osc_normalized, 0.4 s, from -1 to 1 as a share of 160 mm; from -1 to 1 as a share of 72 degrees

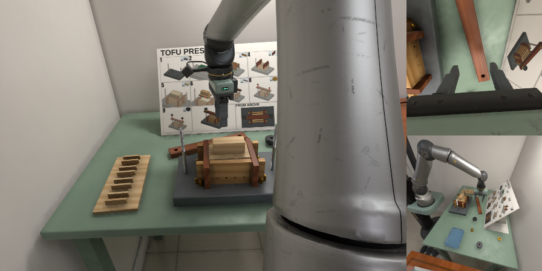R 588 39 859, 0 0 -100, 99 14 0, 56. Base. Camera -23 82 1156, 87 2 -50, -1 -100 -6

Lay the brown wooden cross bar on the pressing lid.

[0.070, -0.004, -0.231, 0.001, -0.003, 0.112, -0.02, 0.000, 0.000, 0.000]
